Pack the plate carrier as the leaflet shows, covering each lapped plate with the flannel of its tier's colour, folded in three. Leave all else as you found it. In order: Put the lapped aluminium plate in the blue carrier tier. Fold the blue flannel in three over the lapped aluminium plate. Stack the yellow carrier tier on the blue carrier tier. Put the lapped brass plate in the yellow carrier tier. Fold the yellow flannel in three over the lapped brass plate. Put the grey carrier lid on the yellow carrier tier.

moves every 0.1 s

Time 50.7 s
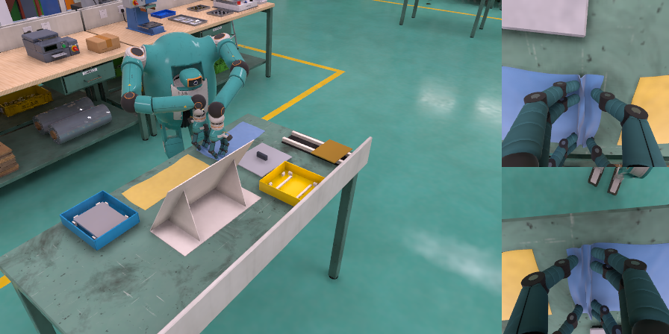C535 R436759667501600501564499577017t500481645i512516646m488514646e361700663 L458759648500600501436501423014t500516645i512484646m488485646e481682716

Rt500504500m500495500 Lt500497501i500504501m500505500
Rt500504500i500496500m500495500 Lt500497501i500504501m500505500
Rt500504500i500495500m500495500 Lt500497501i500504500m500504500
Rt500504501m500495500 Lt500496500i500505500m500505500
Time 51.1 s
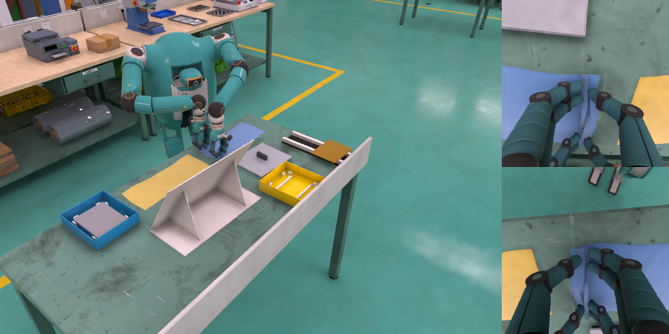C535 R436759667501600501564498577006t500487645i512511646m488508647e361700663 L458759648500600501436501423005t500512645i512490646m488491646e481682716

Rt500503501i500496500m500495500 Lt500496500i500505500m500505500
Rt500504500i500496500m500495500 Lt500496500m500505500
Rt500505500i500495500m500494500 Lt500497501i500504500m500505500
Rt500505500i500495500m500494499 Lt500496501i500504500m500505500
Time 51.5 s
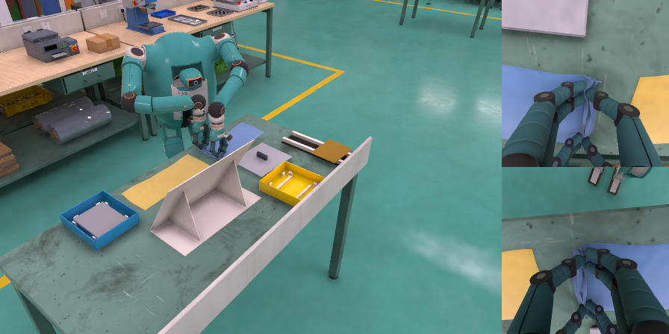C535 R436759667501600501564498577000t500490646i512506647m488504647e361700663 L458759648500600501436501423000t500509646i512493647m488494647e481682716

R500502500t500505500i500495500 Lt500501500i500505500m500506500
Rt500501500i500494500m500496499 Li500506500m500502499
Rt500505498i500496498m500495498 Lt500495498i500504498m500505498
Rt500514494i500490495m500488495 Lt500485494i500509495m500510495
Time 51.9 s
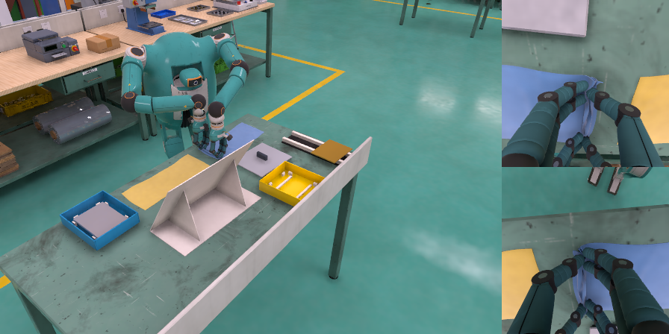C535 R436759667501600501564498577000t500491646i512504647m488504648e361700663 L458759649500600501436501423000t500510646i512496647m488495647e481682716

Rt500522488i500484491m500482490 Lt500477489i500514492m500517491
Rt500525486i500482490m500479489 Lt500475486i500518490m500520489
Lm500519490
hold
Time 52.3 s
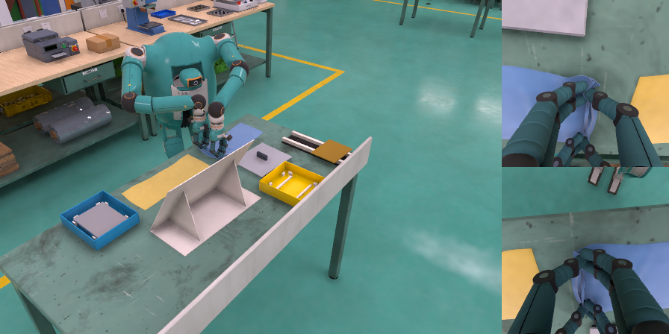C535 R436759667501600501564498577000t500493645i512501645m488503647e361700663 L457759648500600501436501423000t500507645i512496646m488496647e481682716

Rt500522487
Li500517491
R499501500 L501502500
R499498500 L501499500
R499494500 L502495500
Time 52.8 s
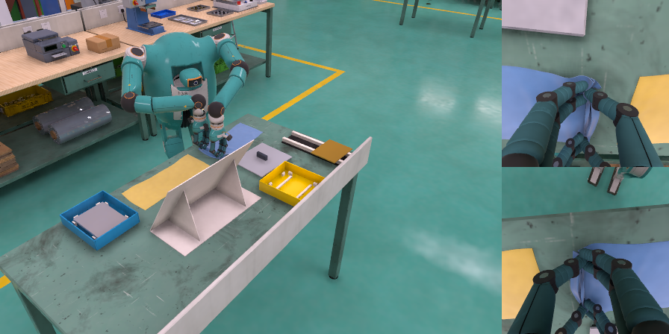C535 R436758667501600501564498577000t500498643i512497643m488498646e361700663 L457759649500600501436501423000t500507645i512496646m488496647e481682716

R500491500i500489494m500485491 L502491500
R500490501 L501489500
R500489502t500516490 L500489501
R501488502500500501500 L501488502499500500500
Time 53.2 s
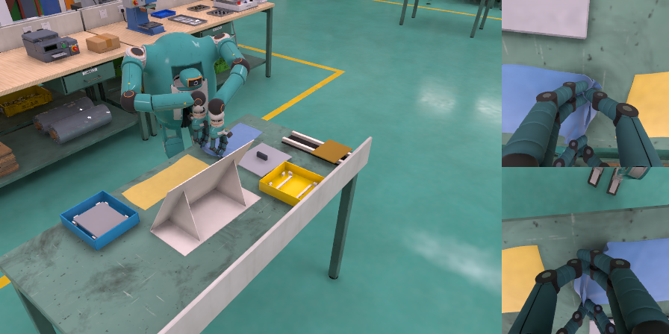C535 R436754667501600501564498577000t500499643i512496643m488496644e361697662 L458754649500600501436501423000t500507645i512496646m488496647e482679716

R503485502499500501500 L503485502
R503485503 L503485503499500501500
R501490502 L501491502
R500498501500500501500
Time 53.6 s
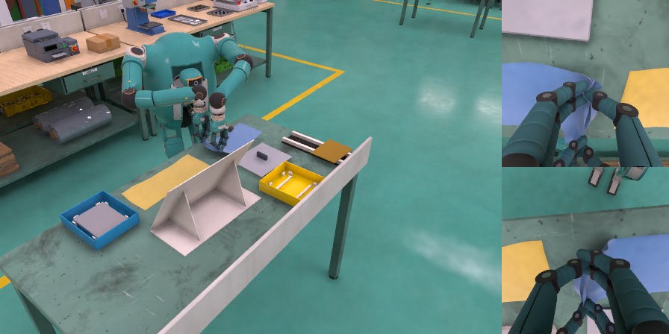C535 R437748668500600500564500577000t500499643i512496643m488496644e363694662 L459749650500600499436499423000t500507645i512496646m488497647e486675718

hold
hold
hold
R502488502499500501500 L502488502499500501500
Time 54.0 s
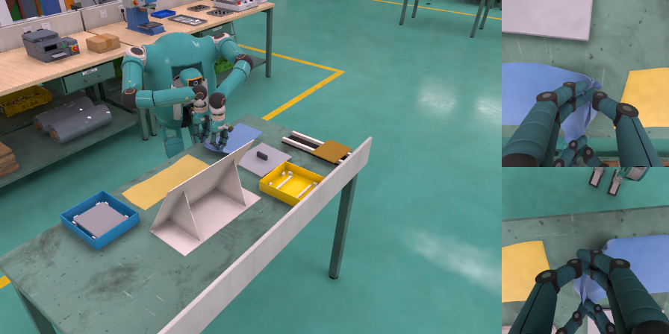C535 R437748668500600500564500577000t500499643i512496643m488496644e363694662 L459749650500600500436499423000t500507645i512496646m488497647e486675718

R504475505497500502500 L504475505498500502500
R506464508496499503500 L507464507496500503500
R506460509496500504500e516465499 L506460508496500504500
R506456507496500504500e516449500 L506456508496500505500
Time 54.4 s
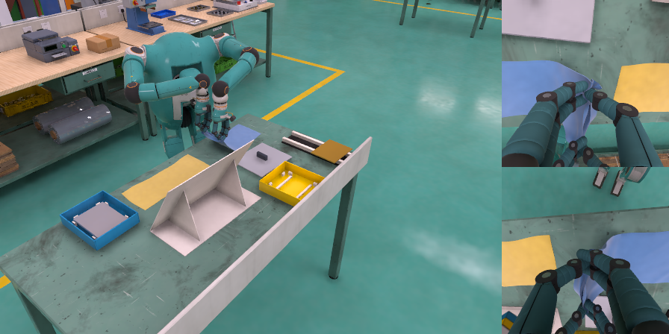C535 R439734671496600495563507577000t500499643i512496643m488496644e368685661 L461735652496600494436493423000t500507645i512496646m488497647e495666722

R506454506495500504500e515445503 L506455508496500504500
R506456507496500504500e515449507 L507457508496500504500
R507458508496500504500i500491495e515451510 L507458507496500504500
R506462507496500504500e513457512 L507463506496500504500
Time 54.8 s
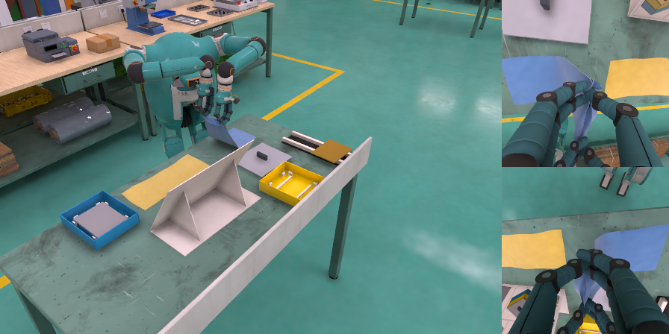C535 R442715673490599488563516576000t500499643i512496643m488496644e375662664 L464716655490599488437484424000t500507645i512496646m488497647e502657729

R505469506497500503500e510466512 L505470505497500503500
R502483504e505481507 L503483503
R500495501
L500501499
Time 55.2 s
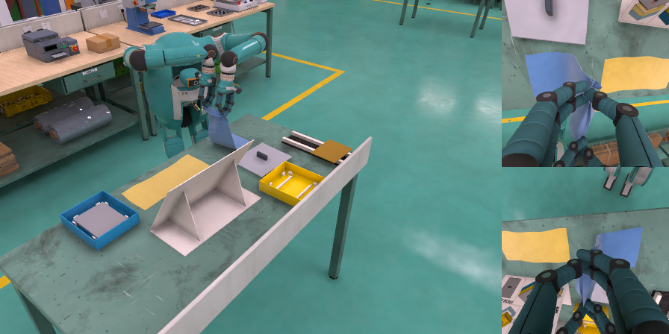C535 R443707675488598485562519576000t500499643i512496643m488496645e377653667 L465708657487598485438480424000t500507645i512496646m488497647e505653732

hold
hold
hold
R500500500
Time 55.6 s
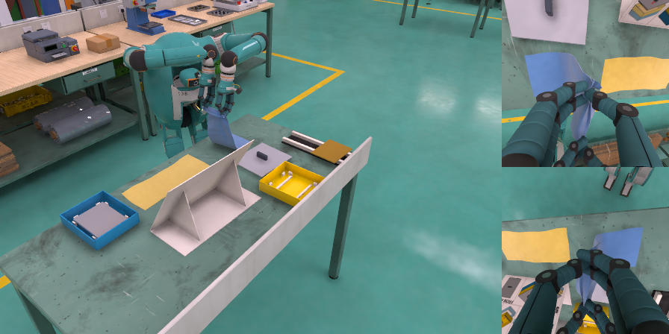C535 R443707675488598485562519576000t500499643i512496643m488496645e377652667 L465707656487598485438480424000t500507645i512496646m488497647e505653732

hold
hold
hold
hold
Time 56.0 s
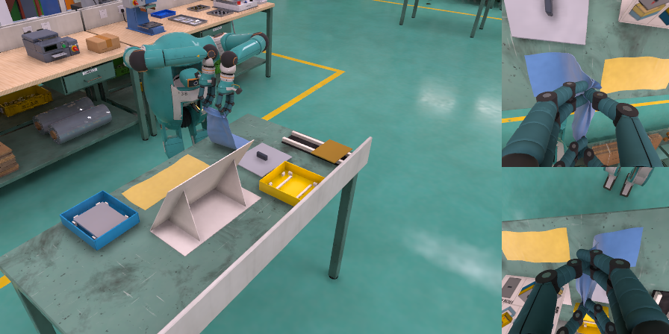C535 R443707675488598485562519576000t500499643i512496643m488496645e377652667 L465707656487598485438481424000t500507645i512496646m488497647e505653732

hold
L500500500
R500499501 L500498500
R502489502499500501500e505490505 L502488502498500501500
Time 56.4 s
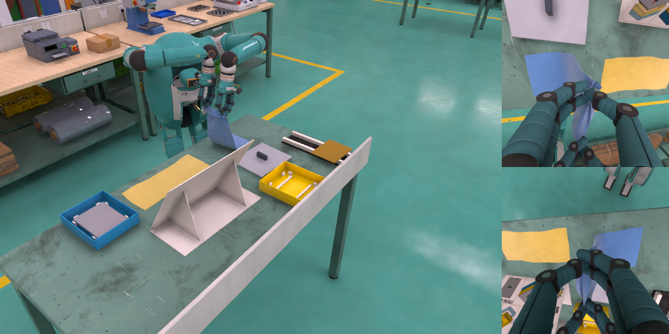C535 R443706675488598485562519576000t500499643i512496643m488496645e377652667 L465707656487598485438481424000t500507645i512496646m488497647e505653732

R505476504497500502500e508475512 L504476504497500502500
R506464506496500503500e511463520 L506464506496500504500
R507457508495500504500e512459525 L507457508495500504500
R507453508495500505500e513457530 L507454509495500504500
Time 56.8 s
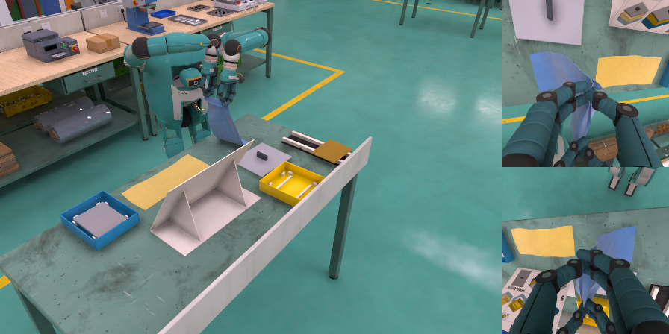C535 R445692677484597480561526575000t500499643i512496643m488496645e381638675 L467693659483596479439473426000t500507645i512496646m488497647e508647738

R506454508495500505500e512456535 L507456510496500504500
R507451509495500504500e511457539 L507453509495500504500
R507451509495500504500e511464540 L507452509495500504500
R506456509495500504500e512472538 L507455508496500504500
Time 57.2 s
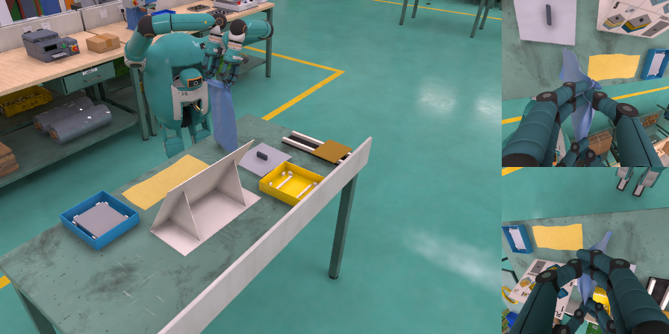C535 R448672680477594473559535572000t500499643i512496643m488496645e387621690 L470673662477593473441464428000t500507645i512496646m488497647e511641744

R506459508496500503500e512476538 L506457508496500504500
R504468506497500503500e511486528 L505467506497500503500
R503476505497500502500 L503475504497500502500
R502488502 L502487501
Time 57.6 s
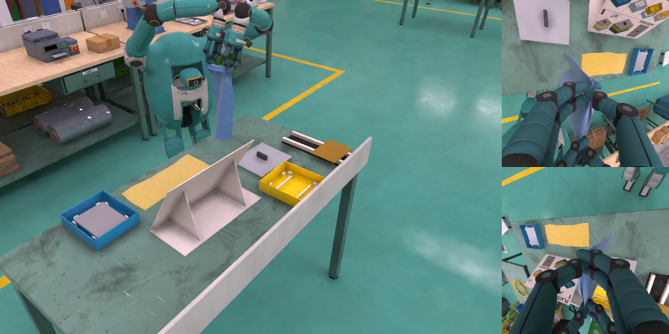C535 R450657683474591468558541570000t500499643i512496643m488496645e391615702 L472658665473591468442458430000t500507645i512496646m488497647e510636748

R501495500499500501500 L500494500t500477487
hold
hold
hold
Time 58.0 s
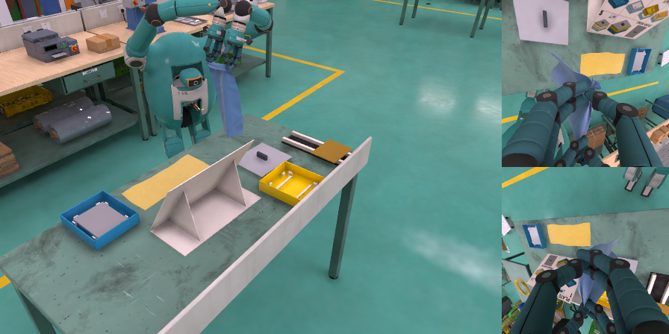C535 R450656683473591467557542570000t500499643i512496643m488496645e392615703 L472657665473591467442458430000t500507645i512496646m488497647e510635748

hold
hold
hold
hold
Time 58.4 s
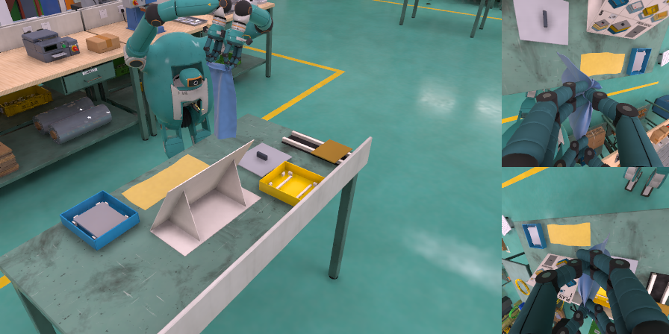C535 R450656683473591467557542570000t500499643i512496643m488496645e392615703 L472657665473591467442458430000t500507645i512496646m488497647e510635748

hold
hold
hold
hold
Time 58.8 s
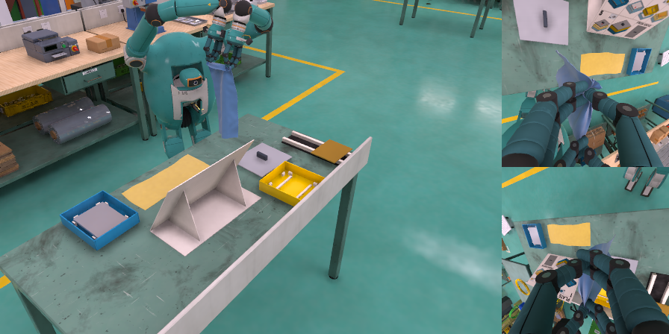C535 R450656683473591467557542570000t500499643i512496643m488496645e392615703 L472657665473591467442458430000t500507645i512496646m488497647e510635748

hold
hold
hold
hold
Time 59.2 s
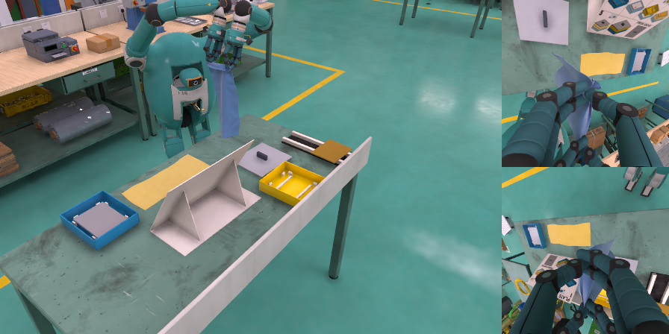C535 R450656683473591467557542570000t500499643i512496643m488496645e392615703 L472657665473591467442458430000t500507645i512496646m488497647e510635748

hold
hold
hold
hold
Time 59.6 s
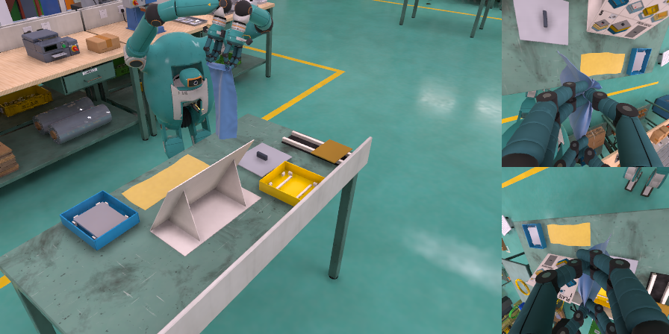C535 R450656683473591467557542570000t500499643i512496643m488496645e392615703 L472657665473591467442458430000t500507645i512496646m488497647e510635748

hold
hold
hold
hold
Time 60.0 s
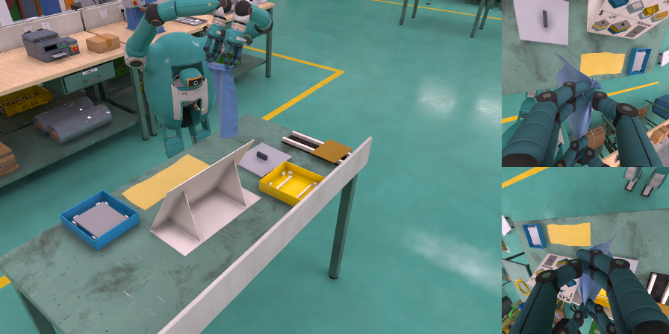C535 R450656683473591467557542570000t500499643i512496643m488496645e392615703 L472657665473591467442458430000t500507645i512496646m488497647e510635748

hold
hold
hold
hold
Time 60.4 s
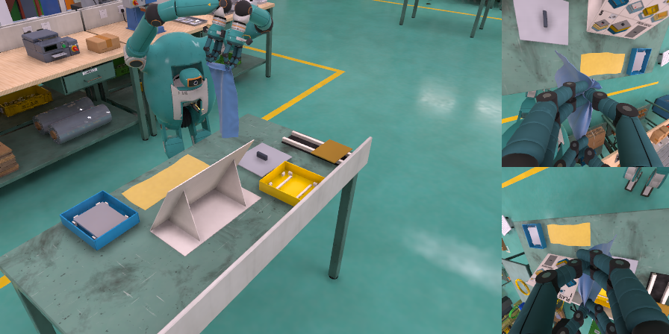C535 R450656683473591467557542570000t500499643i512496643m488496645e392615703 L472657665473591467442458430000t500507645i512496646m488497647e510635748

hold
hold
hold
hold
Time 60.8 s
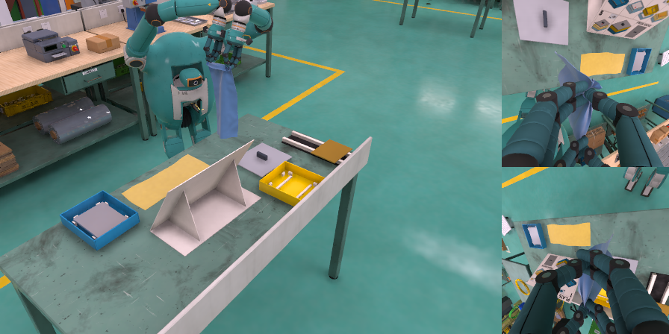C535 R450656683473591467557542570000t500499643i512496643m488496645e392615703 L472657665473591467442458430000t500507645i512496646m488497647e510635748

hold
hold
hold
hold
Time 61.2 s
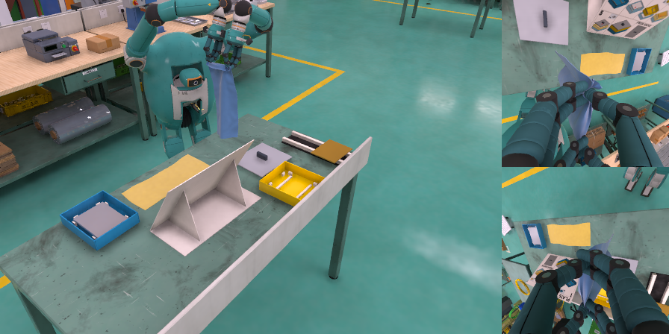C535 R450656683473591467557542570000t500499643i512496643m488496645e392615703 L472657665473591467442458430000t500507645i512496646m488497647e510635748

hold
hold
hold
hold
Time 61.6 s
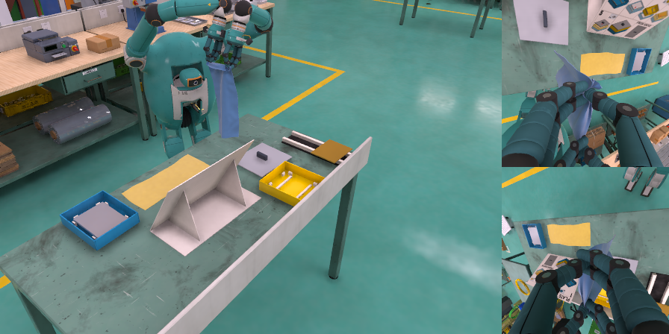C535 R450656683473591467557542570000t500499643i512496643m488496645e392615703 L472657665473591467442458430000t500507645i512496646m488497647e510635748

hold
hold
B501499500
B503497498
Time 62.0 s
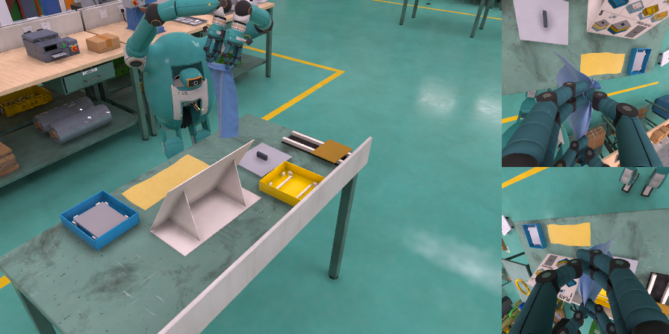C535 R450656683473591467557543570000t500499643i512496643m488496645e392615703 L472657665473591467442458430000t500507645i512496646m488497647e510635748

B507494493
B513490488
B519485484
L500501497 B524480479
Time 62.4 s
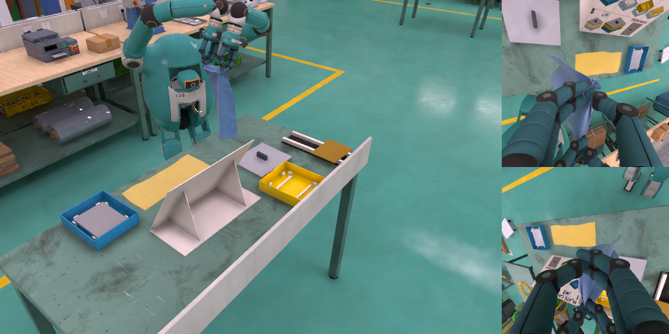C535 R445656674471590468560543568000t500499643i512496643m488496645e388615697 L466657655472591468440458432000t500507645i512496646m488497647e508635738

B528477475
B533473470
B536470467
B539467464
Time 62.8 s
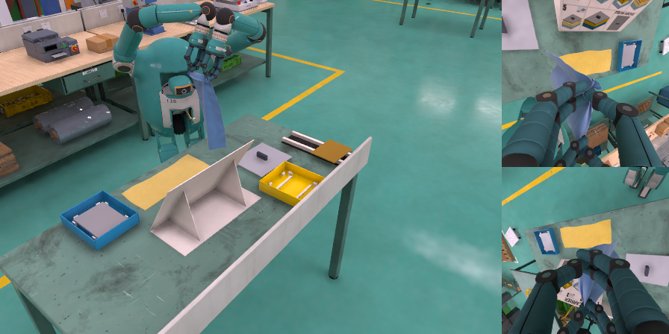C535 R431656652469591471566543562000t500499643i512495643m488496645e378615681 L451657631469591471434458438000t500507645i512496646m488497647e500635712

B542464462
B545462460
B547460458
B547460457
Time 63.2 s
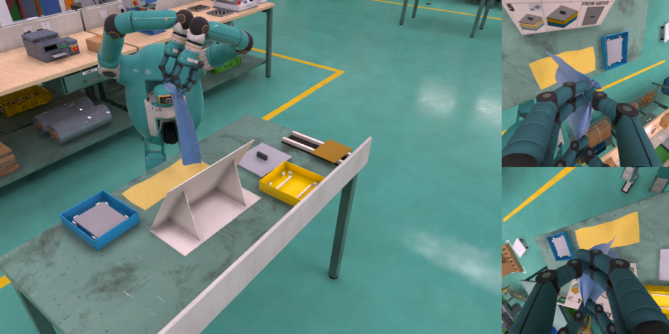C535 R409656624466591475573542553000t500499643i512495643m488496645e361615661 L426657601466591475427458447000t500507645i512496646m488497647e486635677

L500499500500500501500 B547459456
B547460457
B547460458
B545462459
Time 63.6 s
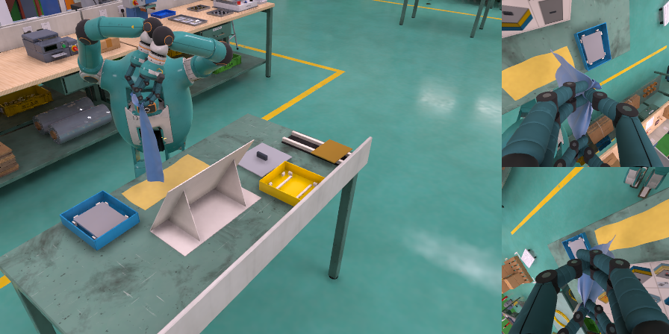C535 R384656599463591480579542544000t500499643i512495643m488496645e340615641 L397657573462590480421457456000t500507645i512496646m488497647e466635641

B543463460
L500500502 B540466463
B537469467
B534472470
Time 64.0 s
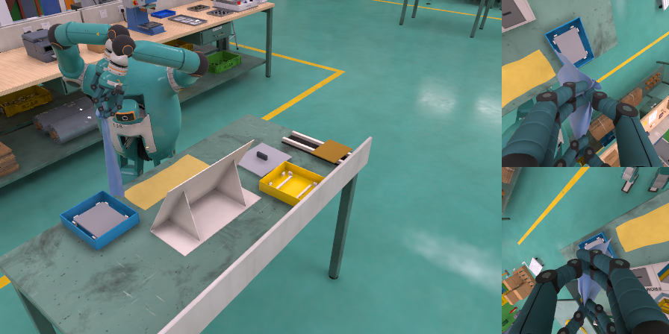C535 R359656580461591484584542535000t500499642i512495643m488496645e319615626 L370657554460590484417457465000t500507645i512496646m488497647e445636612

B529476474
B525479477
B520484482
B515488486
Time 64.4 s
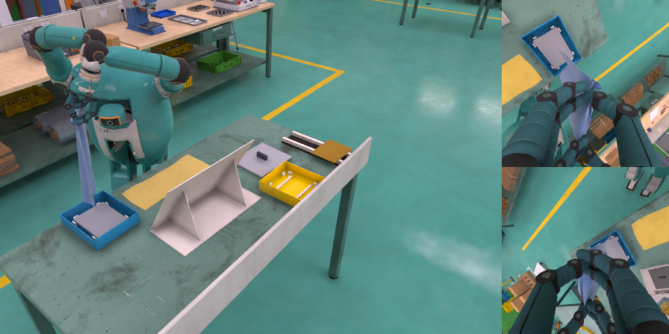C535 R344656570460591487586542530000t500499642i512495643m488496645e306615618 L353657543460591487414457470000t500507645i512496646m488497647e431636595

B510492491
hold
hold
hold
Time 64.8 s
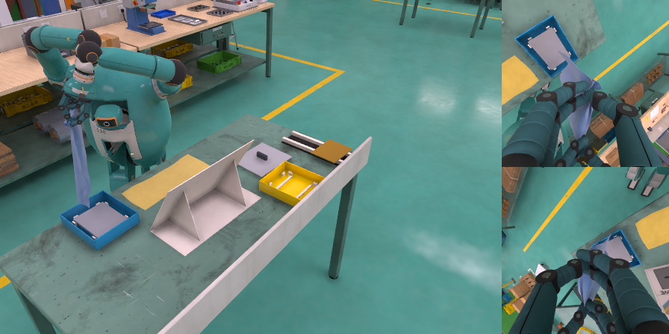C535 R342656569460591487586542529000t500499642i512495643m488496645e303615616 L351657542459590487414457471000t500507645i512496646m488497647e427636591

hold
hold
hold
hold
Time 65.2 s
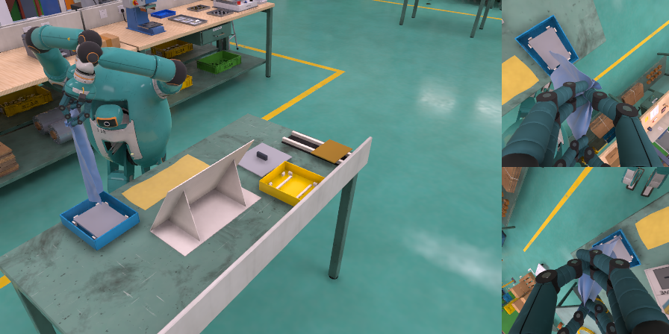C535 R342656569460591487586542529000t500499642i512495643m488496645e303615617 L350657542459590487414457471000t500507645i512496646m488497647e427636591

hold
hold
hold
hold
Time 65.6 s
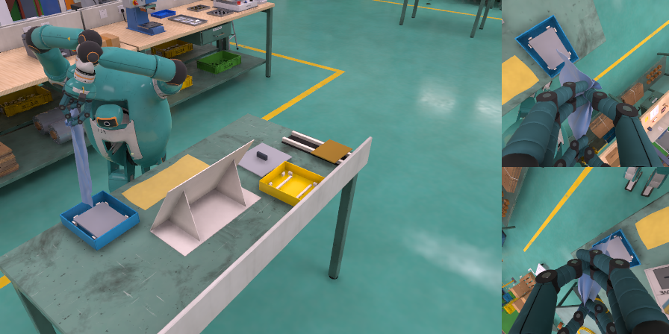C535 R342656569460591487586542529000t500499642i512495643m488496645e303615617 L351657542459590487414457471000t500507645i512496646m488497647e427636591

hold
hold
R500500500 L500500500
hold
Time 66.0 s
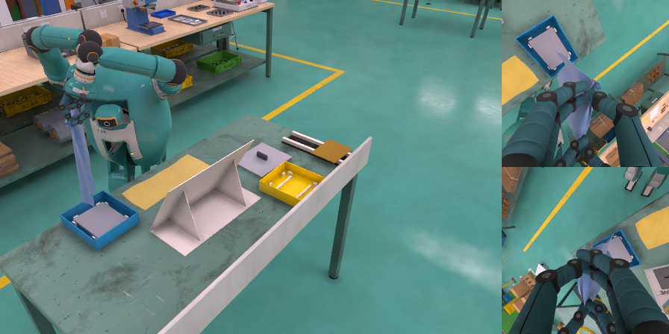C535 R342656569460591487586542529000t500499642i512495643m488496645e303615617 L351657542459590487414457471000t500507645i512496646m488497647e427636591

hold
hold
hold
hold
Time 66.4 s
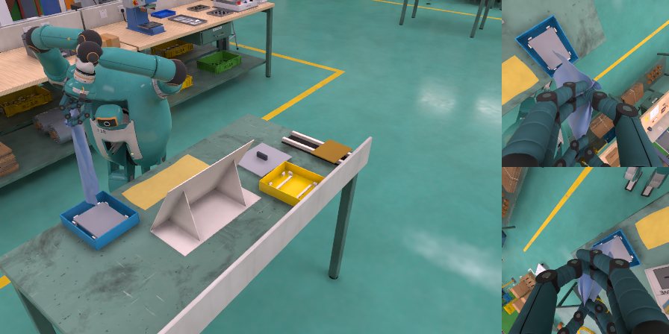C535 R342656569460591487586542529000t500499642i512495643m488496645e303615616 L351657542459590487414457471000t500507645i512496646m488497647e427636591

hold
hold
R501500498500497500500 L504501498500497500500
R503499495500493500500 L509501496500493500500
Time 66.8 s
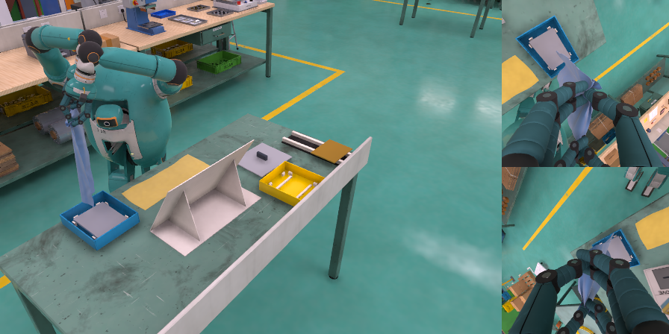C535 R342656568460591486585542531000t500499642i512495643m488496645e303615616 L352657541460590486415457469000t500507645i512496646m488497647e428636592

R506498490500488500500 L518501492500488500500
R508497485500484500500 L524502489500485500500
R509497482500482500500 L526502488500482500500
R510497482500482500500 L526503489500481499500
